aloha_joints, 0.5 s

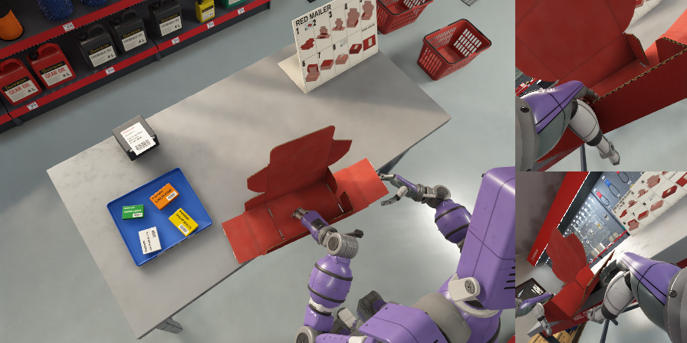R joints 3 19 19 92 119 -61 -22, 387 -223 27, 18 98 -12, 97 -15 18, 64, tips 15 7 124, 21 86 125, 4 86 125, -12 87 122. L joints 34 22 -43 123 -3 -87 45, 433 59 10, 11 0 -99, -99 5 -11, 96, tips 15 13 123, 21 -106 124, 4 -106 125, -13 -107 122. Torso joints 480. Base. Camera 266 486 1235, 32 -29 -90, -58 -81 6
[0.600, 0.386, -0.746, 2.154, -0.055, -1.517, 0.779, 1.00, 0.015, 0.013, 0.123, 0.021, -0.106, 0.124, 0.004, -0.106, 0.125, -0.013, -0.107, 0.122, 0.052, 0.337, 0.330, 1.605, 2.074, -1.071, -0.387, 0.67, 0.015, 0.007, 0.124, 0.021, 0.086, 0.125, 0.004, 0.086, 0.125, -0.012, 0.087, 0.122, 0.480, 0.000, 0.000, 0.000]

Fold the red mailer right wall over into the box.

[0.602, 0.381, -0.739, 2.129, -0.015, -1.533, 0.771, 0.92, 0.014, 0.012, 0.123, 0.021, -0.106, 0.124, 0.004, -0.089, 0.127, -0.012, -0.107, 0.122, 0.071, 0.322, 0.344, 1.624, 2.081, -1.097, -0.462, 0.67, 0.015, 0.007, 0.124, 0.021, 0.087, 0.126, 0.004, 0.086, 0.125, -0.012, 0.087, 0.122, 0.480, 0.000, 0.000, 0.000]
